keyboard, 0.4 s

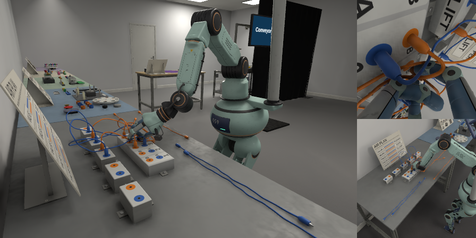R -188 328 800, -81 59 1, -59 -81 1, 17, tips 0 28 103, 10 -1 141, -12 2 143. Base. Camera 390, 0 30 95, 100 -1 0

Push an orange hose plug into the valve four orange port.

> a3 f3 x4
